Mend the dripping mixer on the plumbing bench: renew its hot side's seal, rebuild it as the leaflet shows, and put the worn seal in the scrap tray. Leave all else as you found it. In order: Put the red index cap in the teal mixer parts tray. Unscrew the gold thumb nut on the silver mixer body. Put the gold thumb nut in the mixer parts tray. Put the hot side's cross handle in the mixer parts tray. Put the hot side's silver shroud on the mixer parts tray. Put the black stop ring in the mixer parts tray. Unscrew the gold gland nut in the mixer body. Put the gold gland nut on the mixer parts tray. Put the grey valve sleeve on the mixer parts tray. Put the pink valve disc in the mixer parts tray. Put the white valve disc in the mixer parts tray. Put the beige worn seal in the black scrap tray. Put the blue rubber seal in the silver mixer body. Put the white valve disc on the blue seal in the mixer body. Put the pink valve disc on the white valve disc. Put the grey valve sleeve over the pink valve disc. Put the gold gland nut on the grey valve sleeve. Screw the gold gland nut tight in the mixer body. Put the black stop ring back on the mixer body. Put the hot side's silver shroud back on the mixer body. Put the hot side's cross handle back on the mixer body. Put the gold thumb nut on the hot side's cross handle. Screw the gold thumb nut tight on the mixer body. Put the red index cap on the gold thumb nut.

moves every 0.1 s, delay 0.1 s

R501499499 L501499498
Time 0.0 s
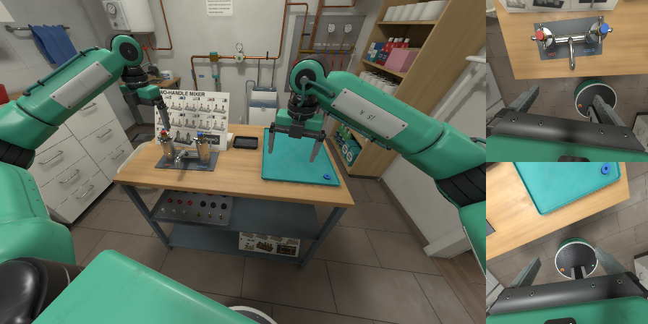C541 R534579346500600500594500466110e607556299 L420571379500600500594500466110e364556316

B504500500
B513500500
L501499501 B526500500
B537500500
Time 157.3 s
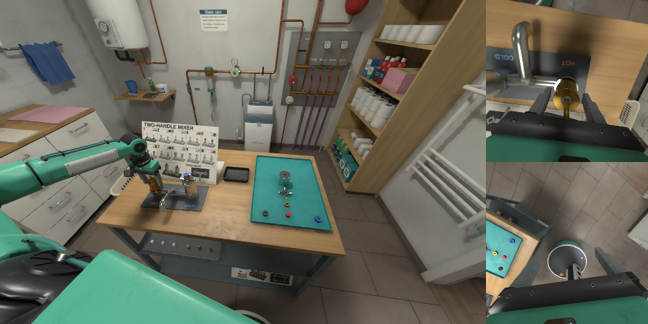C541 R629589279500600500558500418110e658559194 L394644377500600500401500516055e351571297

hold
L499499499500500500493
hold
L499498500
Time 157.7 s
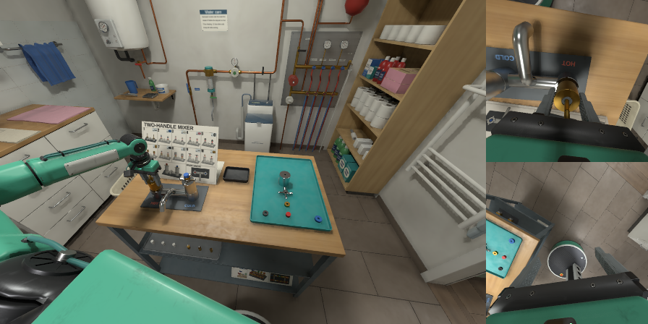C541 R629589279500600500558500418110e658559194 L395644377500600500401500516046e351570297

L499497500
L499496500500498500493
L499496500500490500500
L499496500500480500500
L499496500501467500500
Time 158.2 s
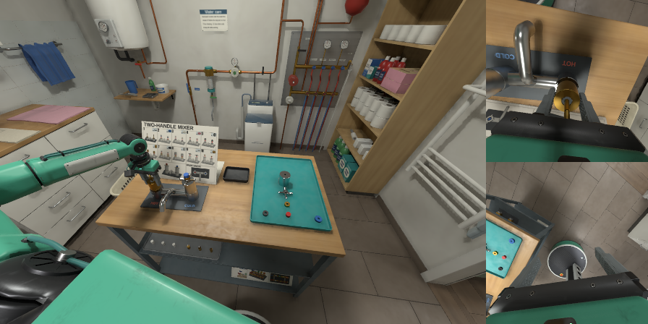C541 R629589279500600500558500418110e658559194 L395644377500600499401500511046e351570296

L499496500501458500500
L499496500501453500500
L498496500501452500500
L498496500501452500500
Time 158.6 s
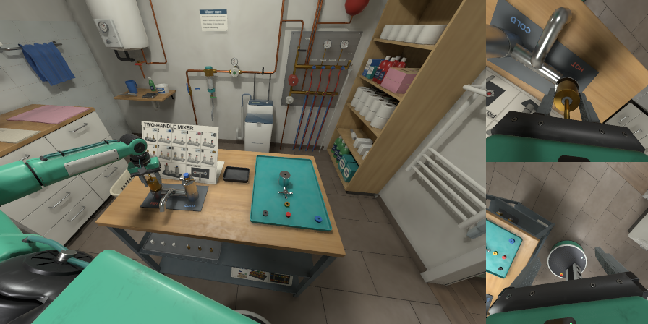C541 R629589279500600500558500418110e658559194 L395644377500600499410500456046e351571296

L498496500501452500500
L498496499501452500500
L498496499501452500500
L498496499500452500500
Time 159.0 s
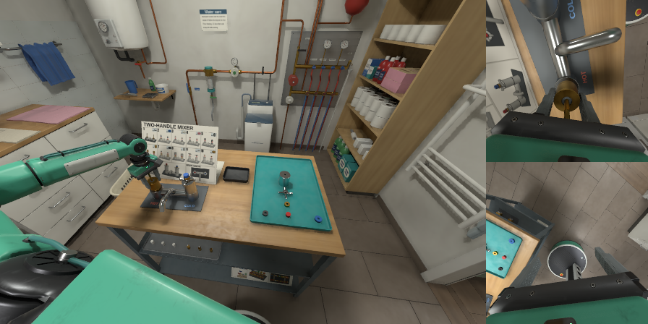C541 R629589279500600500558500418110e657559193 L395644377500600500460500409046e351571296

L498496499500452501500
L497496498500452501500
L497496498500452500500
L497496498500452500500
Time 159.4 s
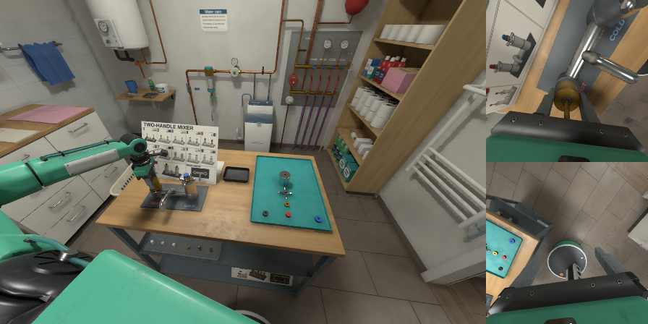C541 R629589279500600500558500418110e657559193 L395644377501600500528500404046e351571296

L497496498500452501500
L498496498500452501500
L498496497500453501500
L498496497500453501500
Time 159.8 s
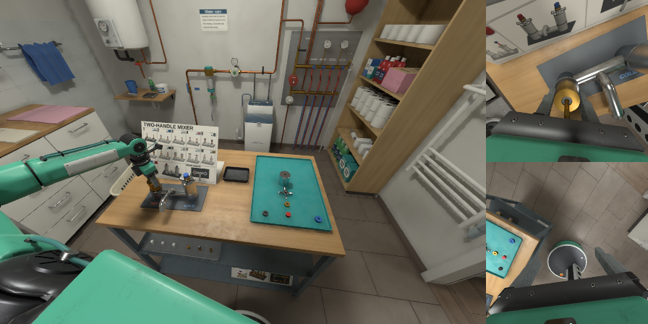C541 R629589279500600500558500418110e658559193 L395644377501600500583500445046e351571296

L498496497500452500500
L498496497500452500500
L498496497500452500500
L499496497500452500500
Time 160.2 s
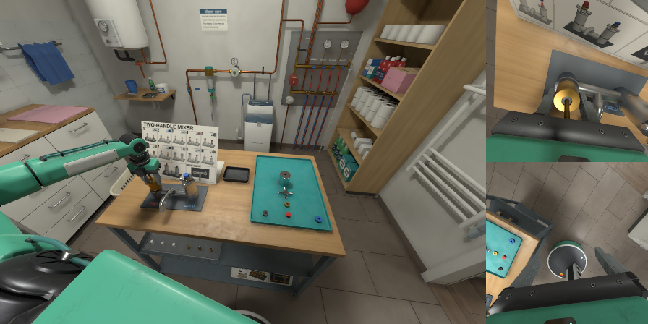C541 R629589279500600500558500418110e657559193 L394644377500600501599500511046e351571296

L499496497499452500500
L499496497500452500500
L499496497500452500500
L499496497500453500500
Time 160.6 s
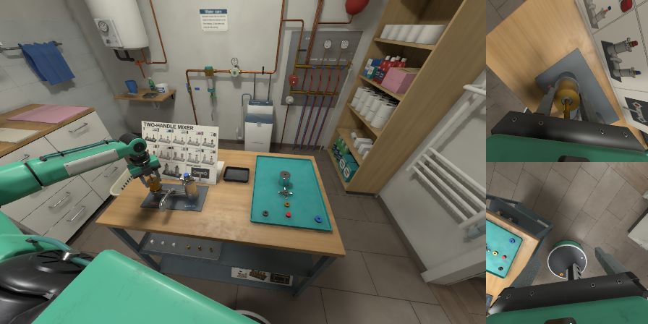C541 R629589279500600500558500418110e658559193 L394644377500600500569500572046e351571296

L500496498500453500500
L500496498500452500500
L500496498500452500500e501498502
L500496498500453500500
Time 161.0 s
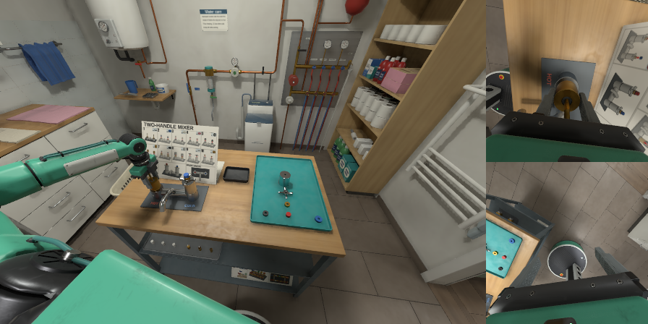C541 R629589279500600500558500418110e658559193 L394644377500600500506500600046e351571296

L500496498500454500500
L500496498500462500500
L500496499500473500500
L500496499500486500500
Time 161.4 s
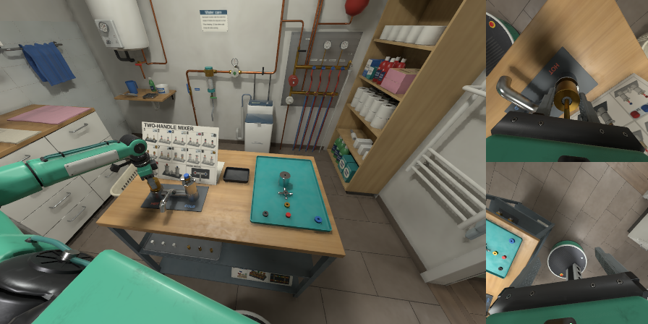C541 R629590279500600500558500418110e658559193 L394645377500600500445500584046e351571296

L500496499500495500500
hold
hold
L500497499500500500516
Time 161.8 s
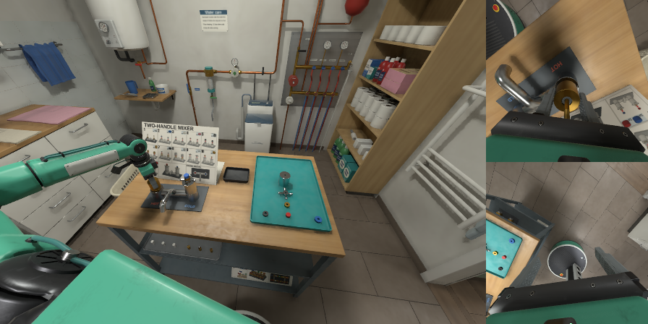C541 R629590279500600500558500418110e658559193 L395645377500600500435500576046e351571296

L500497499500502500500
L500498499500511500500
L500501499500523500500
L500501499500537500500
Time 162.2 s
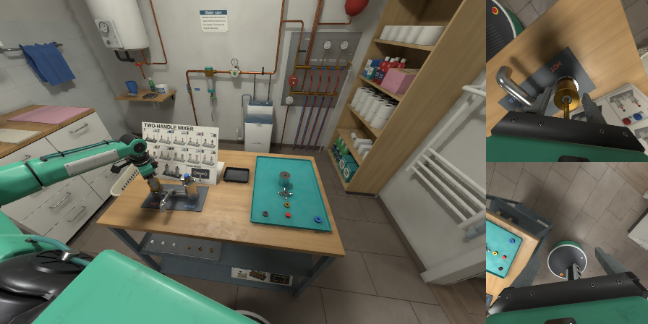C541 R629590279500600500558500418110e658559194 L394644377500600500440500580062e351571296

L500500498500548500500
L500499498500553500500
L500499499500554500500
L500499499500553500500
